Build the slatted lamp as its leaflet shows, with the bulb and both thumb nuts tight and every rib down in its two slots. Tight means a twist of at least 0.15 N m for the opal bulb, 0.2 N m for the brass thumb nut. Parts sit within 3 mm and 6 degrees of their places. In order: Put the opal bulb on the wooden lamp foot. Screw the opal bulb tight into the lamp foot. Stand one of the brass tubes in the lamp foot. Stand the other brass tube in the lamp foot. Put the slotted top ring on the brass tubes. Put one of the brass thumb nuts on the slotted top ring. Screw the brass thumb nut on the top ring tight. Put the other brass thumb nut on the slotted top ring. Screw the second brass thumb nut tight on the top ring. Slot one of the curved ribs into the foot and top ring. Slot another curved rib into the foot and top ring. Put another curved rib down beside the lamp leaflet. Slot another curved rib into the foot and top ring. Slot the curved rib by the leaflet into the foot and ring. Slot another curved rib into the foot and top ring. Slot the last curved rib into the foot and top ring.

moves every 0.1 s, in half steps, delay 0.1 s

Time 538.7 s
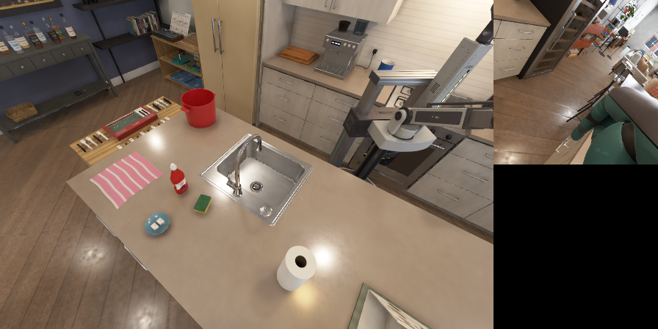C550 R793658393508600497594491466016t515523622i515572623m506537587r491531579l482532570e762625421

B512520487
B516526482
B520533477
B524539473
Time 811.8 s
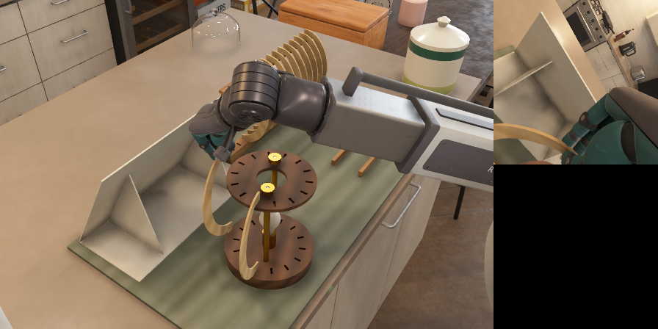C540 R486639424521594527420501560000t515540622i524555621m506555623r492529564l483531557e523598399

R515516435503528497500
R516522446503524499500
R516528463503520499500
R518526489
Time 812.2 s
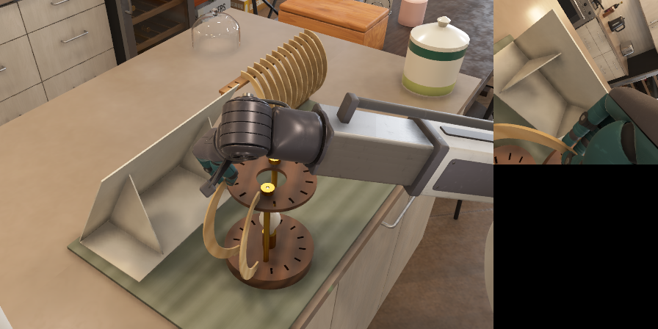C540 R489643412526593525432500573000t515540622i524555621m506555623r492529564l483531557e521602387

R516522508501504498500
R512514514
R507508511
hold
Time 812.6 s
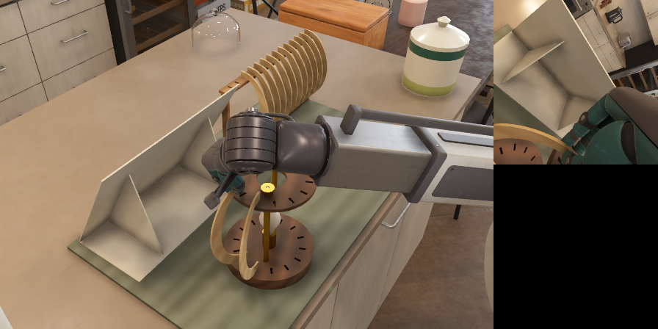C540 R492646413527593525433500574000t515540622i524555621m506555623r492529564l483531557e523605388

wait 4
R499500504
hold
R498500506
hold
hold
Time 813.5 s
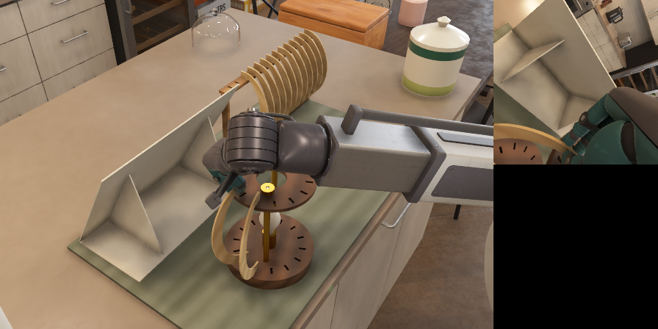C540 R492646414527593525433500574000t515540622i524555621m506555623r492529564l483531557e523605388

hold
R501500504499502502500
R502500507
R502500507499502504500
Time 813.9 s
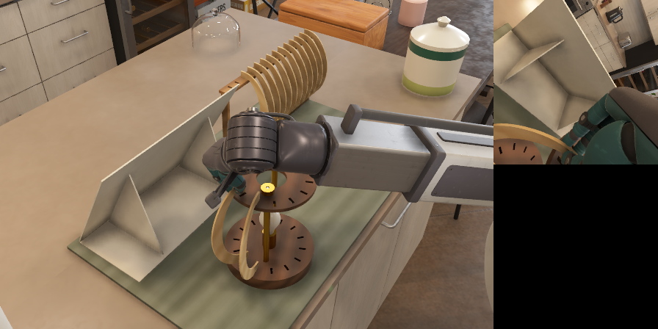C540 R492647414527593524434500575000t515540622i524555621m506555623r492529564l483531557e523605388

R501502504
R501502504
hold
hold
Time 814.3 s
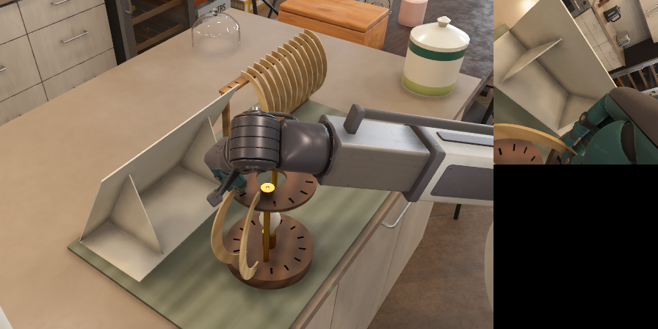C540 R493647415526594524434499575000t515540622i524555621m506555623r492529564l483531557e524606389

hold
Ri498494498
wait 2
R497500501
R498502499
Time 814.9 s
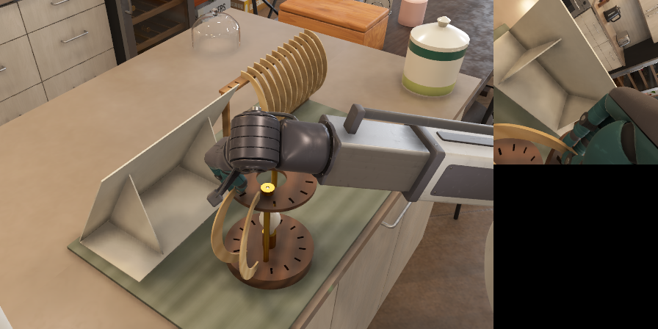C540 R492647414526594524434499575000t514540622i523555621m506554623r492529564l483531557e524606389

hold
R499500502499500502500
hold
hold
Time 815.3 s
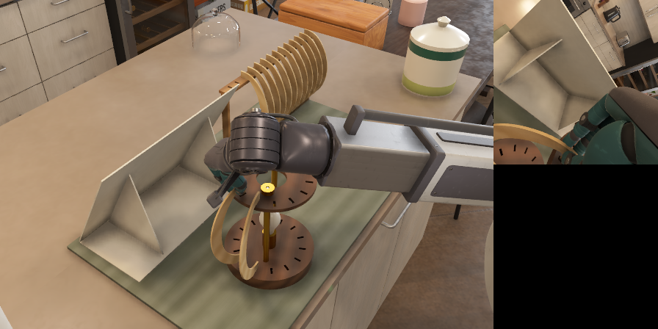C540 R492647414525594524434498575000t514540622i523555621m506554623r492529564l483531557e524606389

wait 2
R501502503
R501504503
R499506502
R499506502
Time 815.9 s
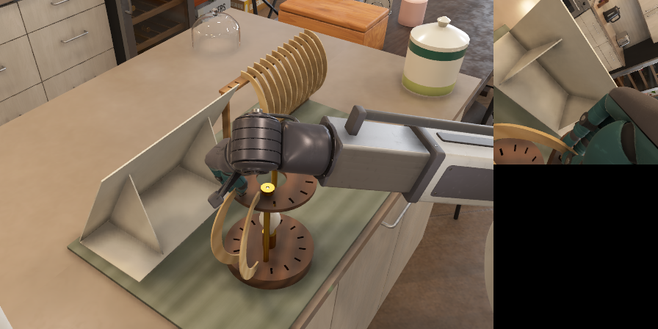C540 R493647414525594524434498575000t514540622i523554621m506554623r492529564l483531557e525606388

R499500504
hold
hold
hold
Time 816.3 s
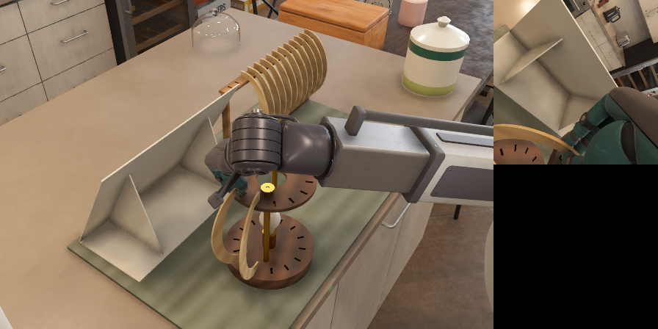C540 R493647414525594524434498575000t514540622i523554621m506554623r492529564l483531557e525606389

hold
hold
hold
R497502503498500499500
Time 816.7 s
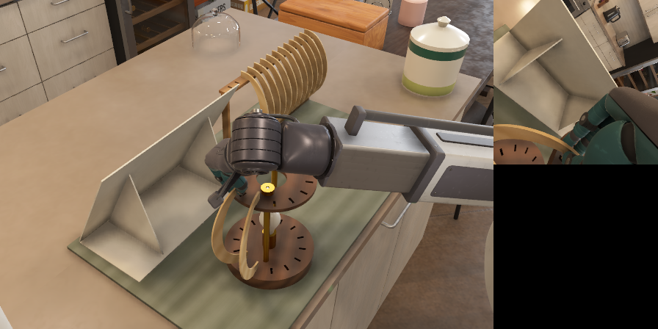C540 R493647414525594524434498575000t514540622i523554621m506554623r492529564l483531557e525606389

hold
hold
hold
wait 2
R499500502
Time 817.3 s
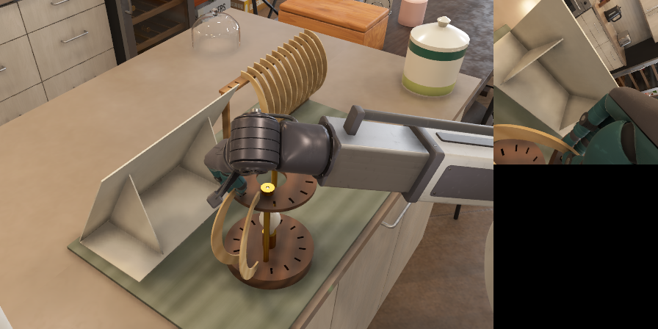C540 R492648414525594523434499575000t514540622i523554621m506554623r492529564l483531557e524606389

R500502500
R500504500
R499506502
R499506504
R499504504
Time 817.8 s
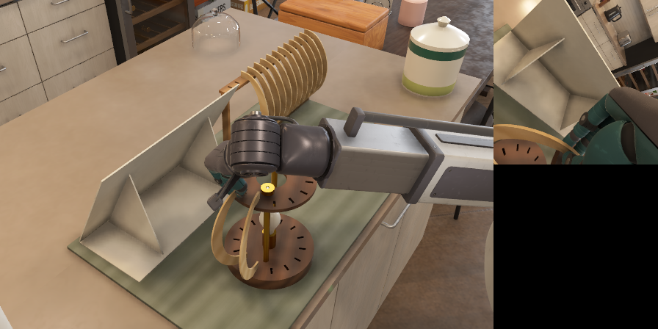C540 R492649414525594523434499575000t514540622i523554621m506554623r492529564l483531557e524607389

R499506504
hold
R497506503
R497506501
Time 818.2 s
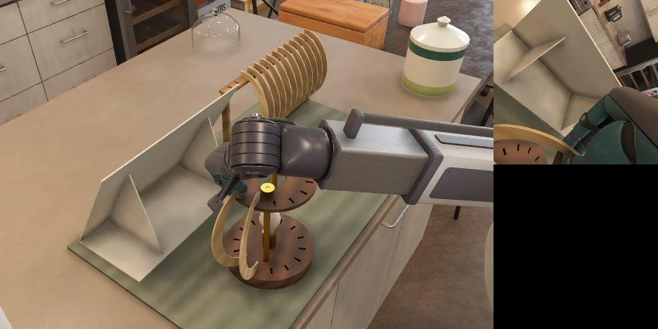C540 R492650414525594523434499575000t514540622i523554621m506554623r492529564l483531557e524608389

hold
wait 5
R499502504
R499504504
hold
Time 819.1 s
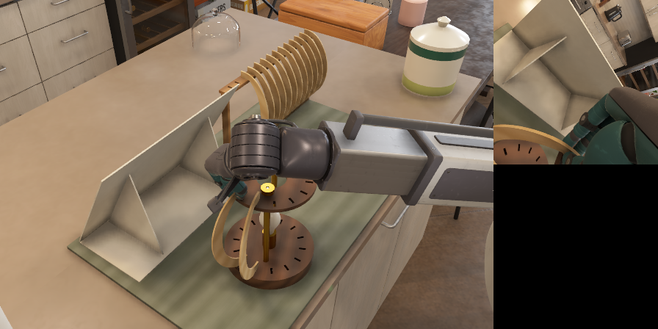C540 R492650414525594523434499575000t513540622i523554621m506554623r492529564l483531557e524609389

Rt503510496i500497499r500500499
hold
hold
Rt501507497i499496499
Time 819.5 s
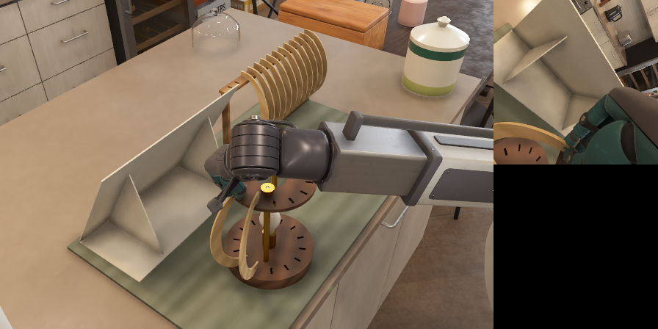C540 R492651414525594523434499575000t516544620i523553621m505552622r492529563l483531557e524609389

hold
Rt501507497i499497499
Rt501508497
Rm500496498
Rt500504499i500499500m500498499r500500501
Rt500499500i500501500m500501500r500500502l500500502
Rt500498500i500501500m500501500r500500502
Rt500497500i500502500m500502500r500500502l500500503
